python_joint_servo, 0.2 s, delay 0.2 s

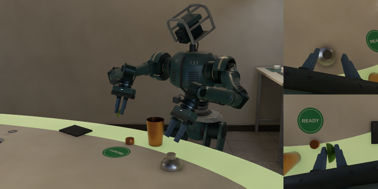R joints 83 21 -70 82 -118 95 46, 587 -93 1065, 36 -2 -93, 14 -99 8, 21. L joints 72 34 -49 59 -114 74 -10, 695 281 1048, 50 -24 -83, -43 -90 0, 58. Torso joints 435. Base. Camera 1757 948 1516, -77 -59 -23, -61 80 -2
right.servo_j([1.446, 0.373, -1.227, 1.439, -2.060, 1.666, 0.804])
right.gripper.move(0.021)
left.servo_j([1.258, 0.597, -0.853, 1.037, -1.983, 1.288, -0.176])
left.gripper.move(0.058)
torso.move(0.435)
base.move(0.000, 0.000, 0.000)

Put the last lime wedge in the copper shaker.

right.servo_j([1.518, 0.176, -1.208, 1.294, -1.933, 1.689, 0.592])
right.gripper.move(0.008)
